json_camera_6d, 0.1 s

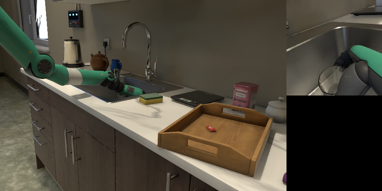R -23 42 1434, 21 57 79, 94 12 -33, 99, tips 21 -2 153, 30 117 155, 6 117 154. Camera 505, 2 -96 -27
{"arm": {"position": [-0.023, 0.042, 1.434], "rotation": [0.283, -0.811, 0.512, 0.936, 0.117, -0.332], "gripper": 0.099, "thumb": [0.021, -0.002, 0.153], "index": [0.030, 0.117, 0.155], "middle": [0.006, 0.117, 0.154]}}

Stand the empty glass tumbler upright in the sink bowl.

{"arm": {"position": [-0.023, 0.040, 1.433], "rotation": [0.283, -0.811, 0.512, 0.936, 0.117, -0.332], "gripper": 0.102, "thumb": [0.021, -0.004, 0.153], "index": [0.029, 0.120, 0.155], "middle": [0.006, 0.120, 0.154]}}
